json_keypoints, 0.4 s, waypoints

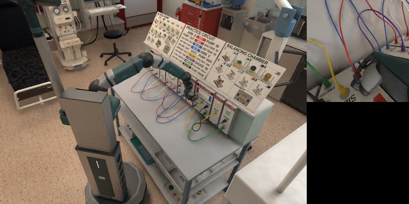R 409 -606 980, -13 -76 -64, 49 51 -70, 2, tips 18 34 106, 19 56 107, 7 46 62. Base. Camera -848 -529 1978, 75 15 -64, 20 -98 0
{"arm": {"points": [424.7, -514.8, 1056.9, 403.6, -611.3, 987.9, 414.6, -600.0, 972.2], "thumb": [18.2, 33.7, 106.5], "index": [18.7, 56.3, 107.2], "middle": [6.8, 45.7, 62.0]}, "base": [0.0, 0.0, 0.000]}

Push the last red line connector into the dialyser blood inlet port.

{"arm": {"points": [431.4, -519.5, 1056.3, 411.5, -615.6, 986.5, 421.3, -605.3, 972.4], "thumb": [18.8, 41.3, 103.4], "index": [20.6, 47.3, 101.1], "middle": [6.8, 45.7, 62.7]}}
